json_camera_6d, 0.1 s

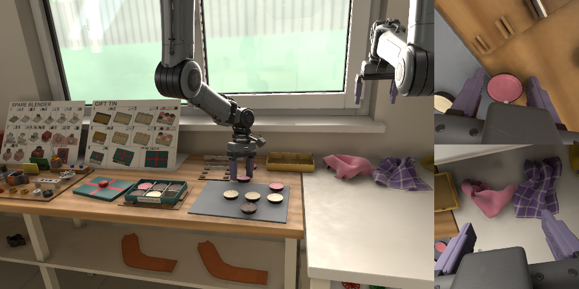R 514 -148 978, 10 87 48, 97 2 -23, 94. L 88 113 1079, 1 99 16, 85 -9 51, 60. Base. Camera 488, -6 -94 -33
{"right": {"position": [0.514, -0.148, 0.978], "rotation": [0.211, -0.494, 0.843, 0.972, 0.016, -0.234], "gripper": 0.094}, "left": {"position": [0.088, 0.113, 1.079], "rotation": [-0.521, -0.132, 0.843, 0.853, -0.089, 0.514], "gripper": 0.060}, "base": [0.000, 0.000, 0.000]}

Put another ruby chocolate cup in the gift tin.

{"right": {"position": [0.514, -0.148, 0.978], "rotation": [0.212, -0.494, 0.843, 0.972, 0.017, -0.234], "gripper": 0.094}, "left": {"position": [0.088, 0.113, 1.079], "rotation": [-0.521, -0.132, 0.843, 0.853, -0.090, 0.513], "gripper": 0.047}, "base": [0.000, 0.000, 0.000]}
